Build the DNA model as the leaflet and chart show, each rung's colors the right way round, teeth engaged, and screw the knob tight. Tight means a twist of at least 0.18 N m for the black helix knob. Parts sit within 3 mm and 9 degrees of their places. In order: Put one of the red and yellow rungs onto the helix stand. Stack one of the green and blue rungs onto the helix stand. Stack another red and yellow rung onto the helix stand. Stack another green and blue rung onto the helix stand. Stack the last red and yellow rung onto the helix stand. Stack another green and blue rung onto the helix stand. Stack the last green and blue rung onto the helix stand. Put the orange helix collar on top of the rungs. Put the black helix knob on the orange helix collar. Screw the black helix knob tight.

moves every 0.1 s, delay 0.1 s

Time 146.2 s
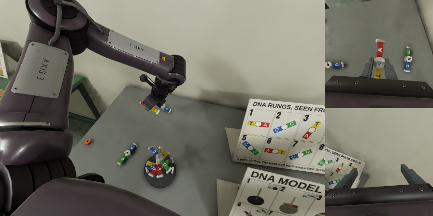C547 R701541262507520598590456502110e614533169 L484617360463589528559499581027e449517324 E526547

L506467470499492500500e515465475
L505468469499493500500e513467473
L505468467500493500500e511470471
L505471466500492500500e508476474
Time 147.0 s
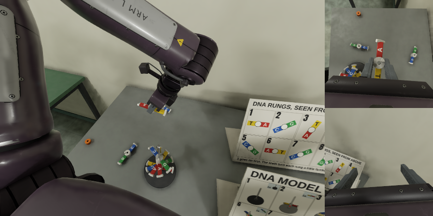C547 R700541262507520598590456502110e614533169 L490591332458589518539499592027e456491302 E526547

L507495455500493500500e508493488
L508502455500493500500e508500497
L508507457499494499500e510503503
L507509463499496499500
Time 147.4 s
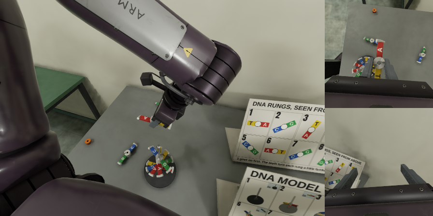C547 R700541263507520598590456502110e614533170 L493588313456589514529499596027e458487296 E526547

L506509470499498500500
L505509477499499500500
L503508485
L500504492
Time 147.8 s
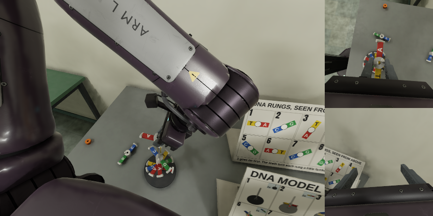C547 R700541263507520598590456502110e614533170 L496592300455589512525499597027e462489298 E526547

L499501497
hold
hold
hold
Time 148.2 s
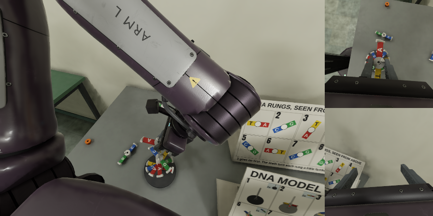C547 R700541263507520598590456502110e614533169 L497593298456589511525500597027e463490299 E526547

hold
L498501500
L498503500
L498504499
L498504499
L499504500
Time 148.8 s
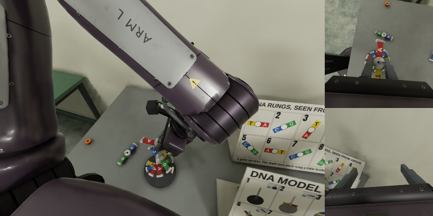C547 R700541263507520598590456502110e614533170 L497595298456589511525500597027e464490299 E526547

L499504500
L499504499
L499504499
L498504500
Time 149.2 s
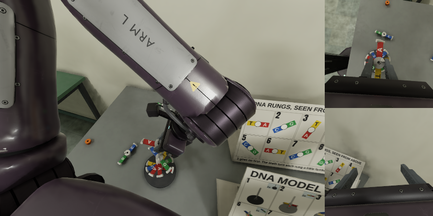C547 R700541263507520598590456502110e614533170 L497597298456589511525500597027e465491300 E526547

L498503500
hold
L499501499
L499502499
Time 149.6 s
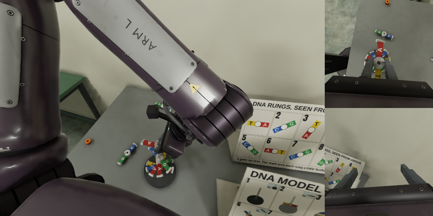C547 R700541263507520598590456502110e614533169 L497598298456589512525500597027e465492301 E526547

L499502499
L499502500
L499503500
L499505500
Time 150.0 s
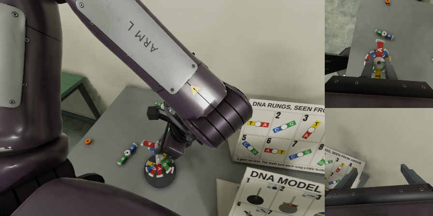C547 R700541263507520598590456502110e614533170 L497599298455589511525500597027e466493302 E526547

L499505499
L499505499
L499505499
L499505500
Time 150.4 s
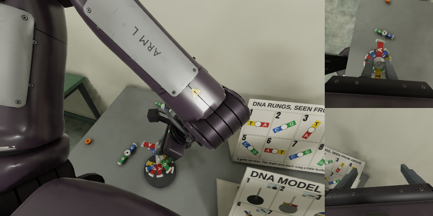C547 R700541263507520598590456502110e614533170 L497601298456589512525500597027e467494303 E526547

L499506500
L499506499e504501499
L499505499
L499504500
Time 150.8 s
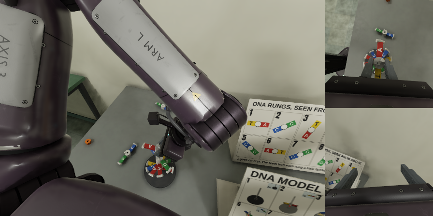C547 R700541263507520598590456502110e614533169 L497604298456589511525500597027e469495303 E526547

L499505500
L499505499
L499505499
L499505499
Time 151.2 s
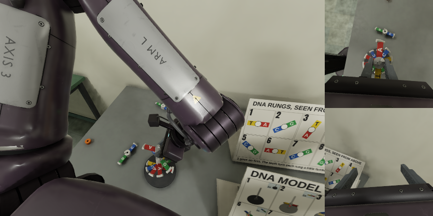C547 R700541263507520598590456502110e614533170 L497606298456589511525500597027e470496304 E526547

L499505499
L499505499
L499506499
L499506499
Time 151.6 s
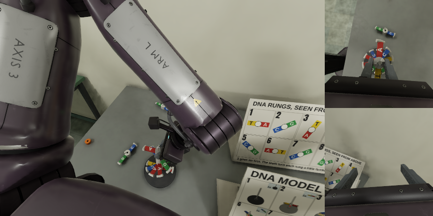C547 R700541262507520598590456502110e614533169 L497608298456589512525500597027e471497305 E526547

L499505500
L499505500
L499505499
L499505499
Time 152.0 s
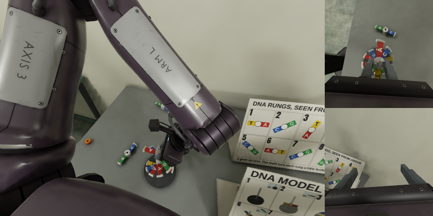C547 R700541262507520598590456502110e614533170 L497611298455589511525500597027e473498306 E526547

L499505499
L499505499
L499505500
L499506500
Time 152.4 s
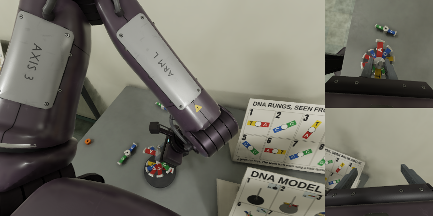C547 R700541262507520598590456502110e614533169 L497613298455589512525500597027e474500307 E526547

L499505499
L499503500
L499502500
hold
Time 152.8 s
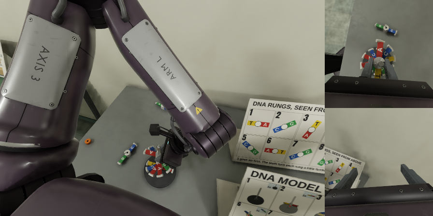C547 R700541262507520598590456502110e614533169 L497616298455589511525500597027e475501308 E526547

L499501499
hold
L499501500
L499501500
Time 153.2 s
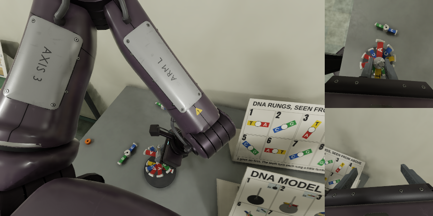C547 R700541263507520598590456502110e614533169 L497616298456589512525500597027e476502308 E526547

hold
L498502499
hold
L499500500
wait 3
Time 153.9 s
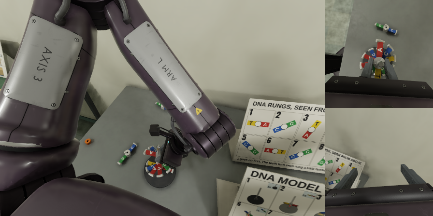C547 R700541263507520598590456502110e614533170 L497616298456589511525500597027e476502308 E526547

hold
hold
L498500499500500500533
hold
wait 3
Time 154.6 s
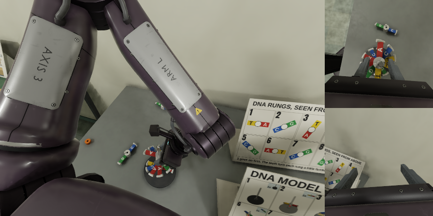C547 R700541263507520598590456502110e614533169 L497616298455589511525500597054e476502308 E526547

hold
L499497500
L499489500
L499479500
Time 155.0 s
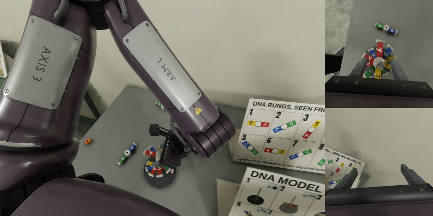C547 R700541262507520598590456502110e614533169 L497615298455589511525500597060e475502308 E526547

L498468500
L498461500
L499464500e483481483
L499470499
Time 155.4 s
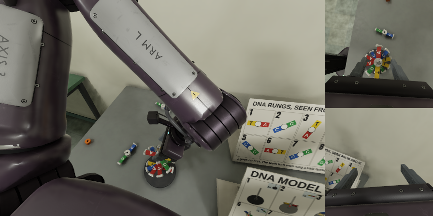C547 R700541262507520598590456502110e614533169 L497601298456589511525500597060e468495304 E526547

L499477499
L499484499e496490487
Le499492489
L498498500
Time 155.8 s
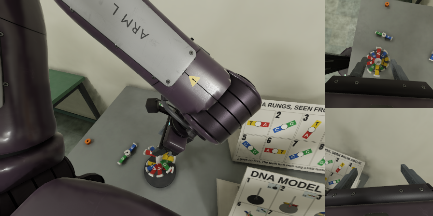C547 R700541263507520598590456502110e614533170 L497592298456589511525500597060e463489298 E526547

hold
hold
L498499508500501500500
L498497518500502499500
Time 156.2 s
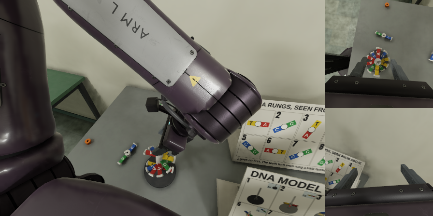C547 R700541263507520598590456502110e614533170 L497592299455589511525500597060e463489297 E526547

L497497529500503499500
L497497538500505500500
L497498542500506500500e505499497
L498499543501506500500e506500498
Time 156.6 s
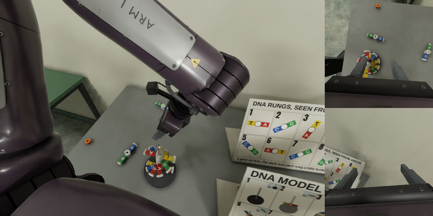C547 R700541263507520598590456502110e614533170 L496591313457589513530501595060e461489297 E526547

L499502542501506500500e508503502
L499504542501506500500e510505506
L499507542501506500500e511507508
L499510541501506500500e512509510
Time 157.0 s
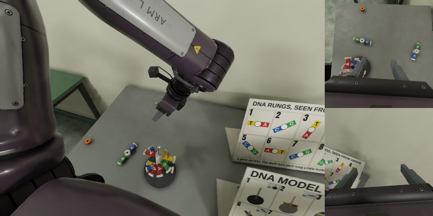C547 R700541262507520598590456502110e614533169 L496593331458589517538500592060e463490298 E526547

L500511540500506499500e510513514
L500512540500506499500e507517520
L500514539501506500500e506520522
L501515539501506500500e506523523
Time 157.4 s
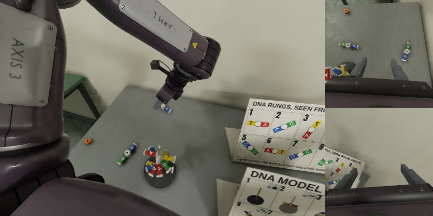C547 R700541262507520598590456502110e614533169 L496598349460589521546501589060e466495304 E526547

L501516538501506500500e507523520
L501517538501506499500e508523519
L501519537501505499500e507526520
L501521535500505500500e508529520
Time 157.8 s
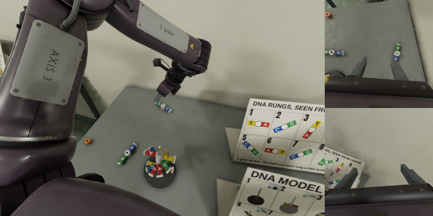C547 R700541262507520598590456502110e614533169 L497605366461589525554500584060e468504313 E526547

L502524533500505500500e509530518
L503526531501504499500e510531516
L502530528501504499500e511532514
L502533524e511535513
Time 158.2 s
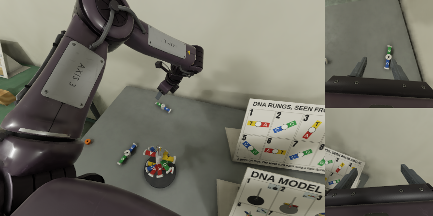C547 R700541262507520598590456502110e614533169 L498616381463589527559500581060e471517321 E526547

L503535520501503500500e510540513
L503536517500503500500e507542511
L501532513500502499500e507536508
L501526510e506529504
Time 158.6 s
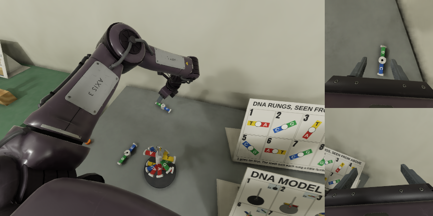C547 R700541262507520598590456502110e614533169 L499632390464589528562501578060e475533326 E526547

L501519507501501499500e508524502
L500514504501501500500e506520501
L500507502e504512500
L498502500
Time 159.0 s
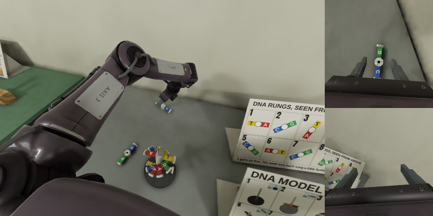C547 R700541262507520598590456502110e614533169 L500640393464589529563500577060e476543328 E526547

hold
hold
L499503499
L499507499
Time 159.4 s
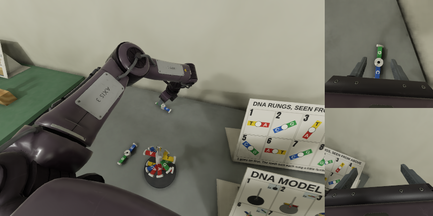C547 R700541262507520598590456502110e614533169 L500640393465589529563500577060e476543328 E526547

L499511499500501500500e504515500
L499514500e500520502
L498516500e502521502
L498515500500501500500
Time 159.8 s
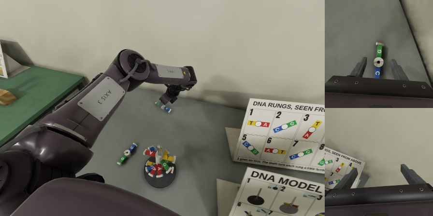C547 R700541262507520598590456502110e614534169 L500645393465589529564500577060e476548328 E526547

L499513499
L499510499
L499508498
L498506499
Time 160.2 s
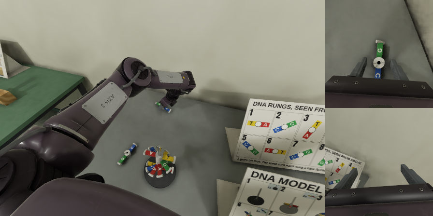C547 R700541262507520598590456502110e614533169 L500651393465589530565500576060e477553328 E526547

hold
hold
L499499499500500500460
L499499499500500500460
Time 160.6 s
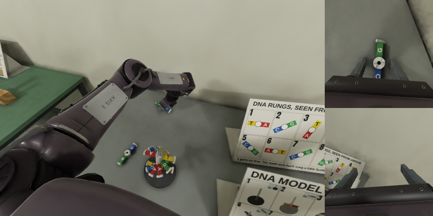C547 R700541262507520598590456502110e614533169 L500652393465589530565500576060e477554328 E526547

L498499499500500500460
hold
hold
L499500499500500499460
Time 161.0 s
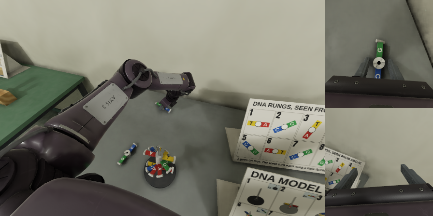C547 R700541262507520598590456502110e614533169 L500652393465589530565500576039e477554328 E526547

L499500499500500499468
hold
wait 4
L498490499
L498479499
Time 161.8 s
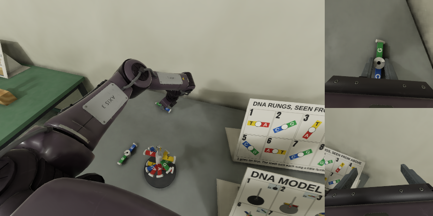C547 R700541262507520598590456502110e614533169 L500652393465589530565500576027e477554328 E526547

L498466500500501500500
L499458497
L501455493500506500500
L504457488500511500500
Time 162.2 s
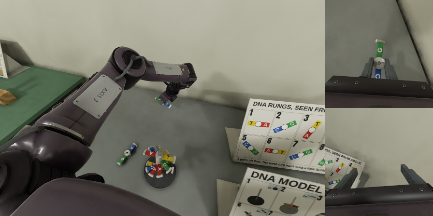C547 R700541262507520598590456502110e614533169 L500639393466589530566500575027e473545329 E526547

L505464485500515500500
L507470484500517500500
L508476483500518500500
L508479482499518500500
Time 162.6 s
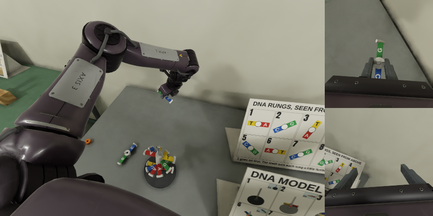C547 R700541262507520598590456502110e614533169 L503623388473589537580499560027e463531329 E526547

L508481482499518500500
L508482481500518500500
L508484481500518500500
L508484481500518500500
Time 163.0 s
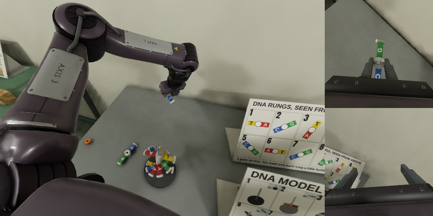C547 R700541262507520598590456502110e614533169 L507614380484589543594500535027e454524327 E526547

L508485481500518500500
L508485481500518500500
L508485481500518500500
L509485480499518500500
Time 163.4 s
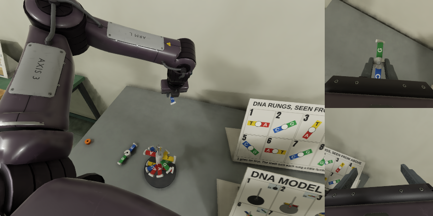C547 R701541262507520598590456502110e614533169 L511608372496589546600500508027e447519325 E526547

L509486480499518500500
L509485480500518500500
L509485479500518499500e489492494
L509486478500518499500e490493494
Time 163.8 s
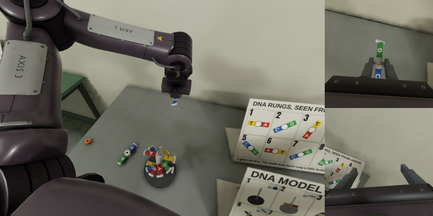C547 R701541262507520598590456502110e614533169 L516602363509589545598500480027e441516323 E526547

L508487478500518500500e490495495
L509487478499518500500e491496495
L509487478499518500500
L509488477500518500500
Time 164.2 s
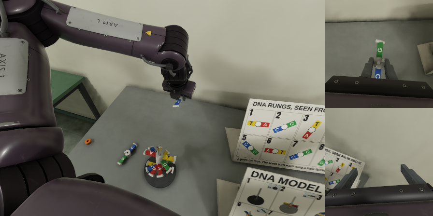C547 R701541262507520598590456502110e614533169 L521596354521589541589500454027e435513320 E526547

L509489477500518500500
L510490477500518500500
L509491477500518499500
L509492476500518499500
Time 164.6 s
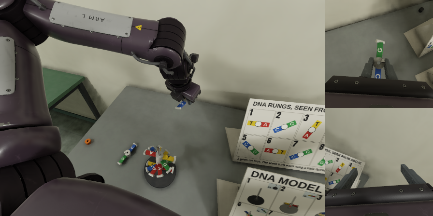C547 R701541262507520598590456502110e614533169 L526591344531589533573500432027e432512318 E526547

L509493476499518500500
L509494476499517500500
L508495479500515500500e501497499
L506497482500513500500e502497499
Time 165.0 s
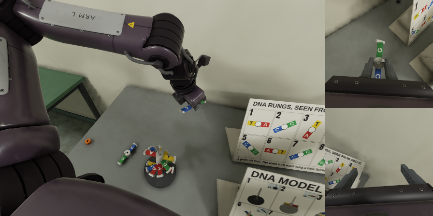C547 R701541262507520598590456502110e614533169 L530588334539589524552500415027e430512318 E526547

L504498486500510500500e502498500
L502498491500507500500e502499500
L501499495
hold
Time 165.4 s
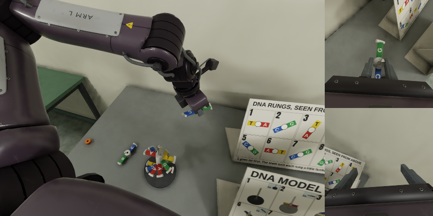C547 R701541262507520598590456502110e614533169 L533587328542589517538500407027e430511317 E526547

hold
L498499500
hold
hold
hold
L498499500
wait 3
B497502500
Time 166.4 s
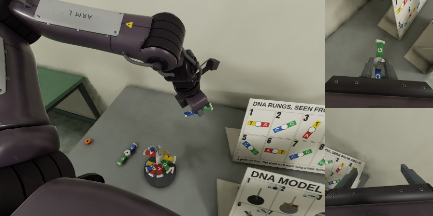C547 R701541262507520598590456502110e614533169 L533587328542589517537500407027e430511317 E526547

B489510500
B478520500
B467529500
B460534500
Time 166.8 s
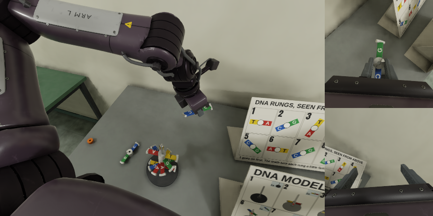C547 R700542262507520598590457502110e611533168 L532588327541590517537500407027e426511316 E526547

B457537500
B459535500
B465531500
B474523500
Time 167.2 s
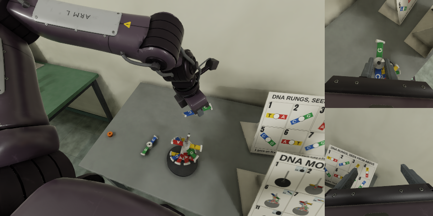C547 R701540262507519598590456502110e615533170 L533587328542589517537500407027e431511318 E526547

B485513500
hold
hold
hold
